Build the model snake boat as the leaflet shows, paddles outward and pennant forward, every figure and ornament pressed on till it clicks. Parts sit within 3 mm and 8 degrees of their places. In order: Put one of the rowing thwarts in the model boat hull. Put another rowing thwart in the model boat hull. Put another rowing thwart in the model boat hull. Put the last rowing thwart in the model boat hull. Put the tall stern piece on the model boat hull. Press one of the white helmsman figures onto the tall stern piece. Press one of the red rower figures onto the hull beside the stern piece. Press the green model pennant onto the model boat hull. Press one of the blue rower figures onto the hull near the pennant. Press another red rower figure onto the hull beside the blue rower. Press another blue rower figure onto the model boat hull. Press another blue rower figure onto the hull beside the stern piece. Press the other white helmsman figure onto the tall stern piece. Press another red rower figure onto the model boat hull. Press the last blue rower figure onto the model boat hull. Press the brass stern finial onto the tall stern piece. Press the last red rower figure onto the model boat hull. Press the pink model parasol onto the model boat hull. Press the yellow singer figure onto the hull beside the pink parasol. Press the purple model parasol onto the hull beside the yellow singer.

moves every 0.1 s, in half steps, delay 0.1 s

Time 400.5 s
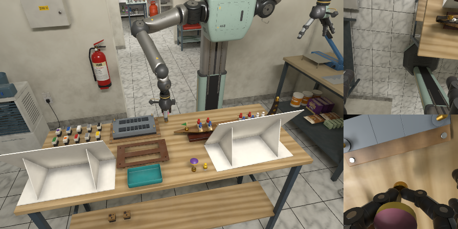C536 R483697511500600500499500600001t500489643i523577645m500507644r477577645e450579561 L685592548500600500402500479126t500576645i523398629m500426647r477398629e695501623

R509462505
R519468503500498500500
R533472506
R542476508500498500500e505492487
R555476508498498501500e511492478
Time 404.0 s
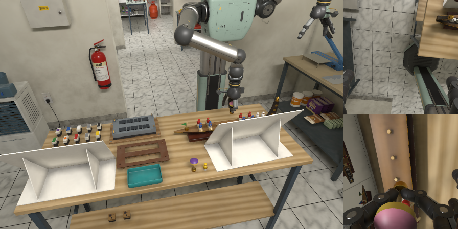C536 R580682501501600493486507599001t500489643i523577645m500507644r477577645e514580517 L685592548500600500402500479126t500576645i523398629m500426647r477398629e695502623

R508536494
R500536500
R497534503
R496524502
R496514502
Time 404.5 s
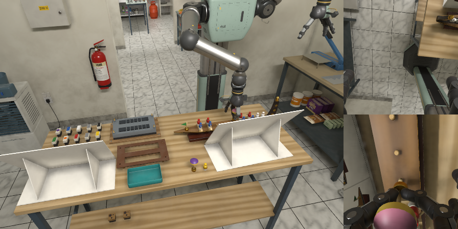C536 R582692499501600493486507599001t500489643i523577645m500507644r477577645e517586518 L685592548500600500402500479126t500576645i523398629m500426647r477398629e695502624

R498506501
hold
hold
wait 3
R496498502
R494498502
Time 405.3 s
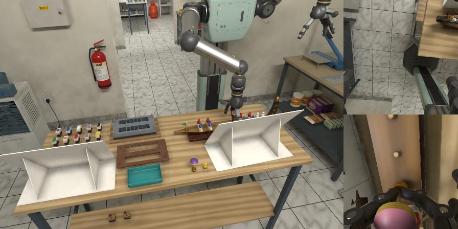C536 R582693499502600492486508599001t500489643i523577645m500507644r477577645e517586518 L685592548500600500402500479126t500576645i523398629m500426647r477398629e695502624

hold
hold
hold
R498502501499500503500
R497504499
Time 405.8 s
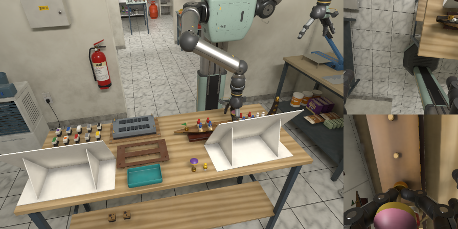C536 R581693499501600492486508599001t500489643i523577645m500507644r477577645e517586518 L685592548500600500402500479126t500576645i523398629m500426647r477398629e695502624

R498504501
R498504501
R499504503
R499504503
R496504502
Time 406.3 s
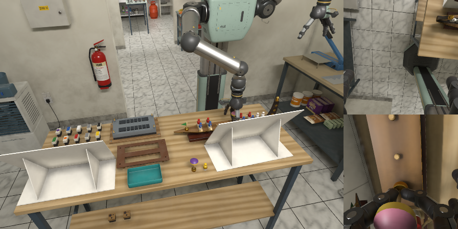C536 R581695499500600492486508599001t500489643i523577645m500507644r477577645e518587518 L685592548500600500402500479126t500576645i523398629m500426647r477398629e695502624

R496504502
hold
R496504502
R498506501
R498506501
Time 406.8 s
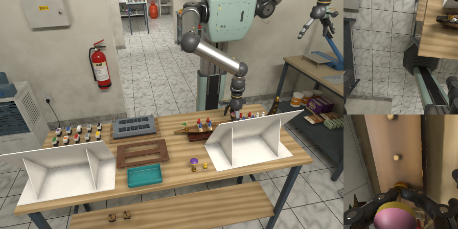C536 R581696499500600492485508599001t500489643i523577645m500507644r477577645e518588518 L685592548500600500402500479126t500576645i523398629m500426647r477398629e695502624

R496508502
R496510502
R498514501t500514493m500478489
R498518501
hold
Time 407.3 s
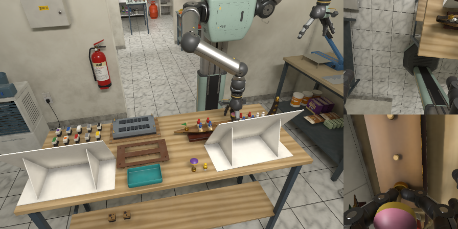C536 R581696499501600492486508599000t500489643i523577645m500507644r477577645e518588518 L685592548500600500402500479126t500576645i523398629m500426647r477398629e695502623

hold
hold
R496514502
R496508502
R496504502
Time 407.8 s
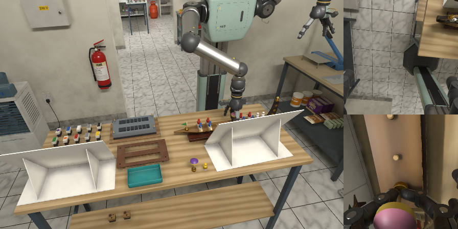C536 R581696499501600492486508599000t500489643i523577645m500507644r477577645e518588518 L685592548500600500402500479126t500576645i523398629m500426647r477398629e695502623

R498500501
hold
Rt500514494m500477488
hold
hold
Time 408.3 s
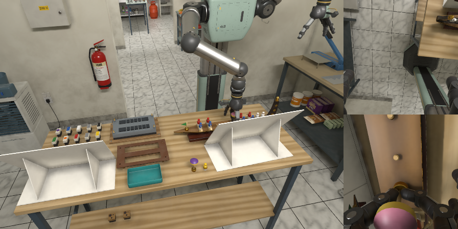C536 R581696499500600492486508599000t500489643i523577645m500507644r477577645e518588518 L685592548500600500402500479126t500576645i523398629m500426647r477398629e695502623

R498500501t500511495m500480490
Rt500508497m500485493
R498498501t500505498m500489495
R498496501t500503499m500492497
R498494501t500502499m500494498
R498492501t500501499m500495498
Rt500501500i500502499m500496499r500502500
Ri500504498r500504499
Ri500506497r500506498
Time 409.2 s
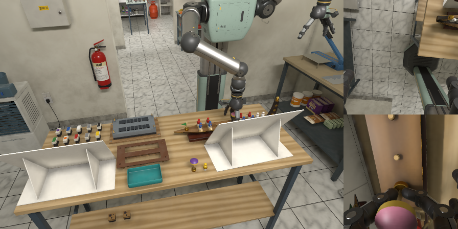C536 R581695499500600492486508599004t500488644i523579644m500509646r477580644e518588518 L685592548500600500402500479126t500576645i523398629m500426647r477398629e695502624

Ri500506497r500506497
Rt500501500m500496498r500503498
Ri500499501m500499499r500499500
Rt500499500i500496502m500501500r500496502
Rr500497502
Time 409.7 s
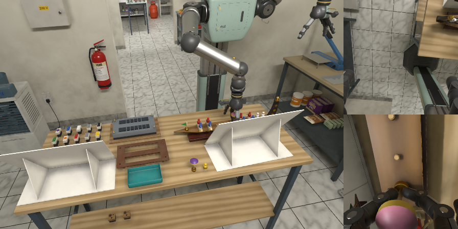C536 R581695499500600492486508599005t500488644i523582643m500510646r477583643e518588518 L685592548500600500402500479126t500576645i523398629m500426647r477398629e695502624

Rt500498500m500501500
R497498503t500498500m500501500
Rt500496500m500503500
Rt500493500i500507496m500510500r500507496
Rt500489501i500515492m500515500r500513492
Rt500487501i500516490m500520500r500514492
